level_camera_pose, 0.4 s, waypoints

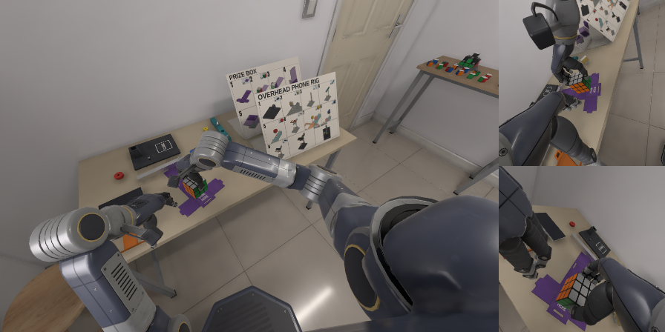R -188 500 365, 0 100 0, -80 -1 60, 51, tips 15 14 124, 21 80 125, 4 80 125, -13 80 122, -28 76 109. L -238 486 218, 0 100 0, -16 0 -99, 96, tips 15 12 123, 21 -106 124, 4 -106 125, -13 -107 122, -28 -104 102. Base. Camera 604, 0 75 66, 100 0 0
R453625341500600500420499560051t500500500i500500500m500500500r500500500l500500500 L440622304500600500484500401096t500500500i500500500m500500500r500500500l500500500 B500500500

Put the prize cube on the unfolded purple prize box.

R453625342500600500420500560036t500514498i500491499m500496499r500498500 L440622305500600500484500401096 B499500496
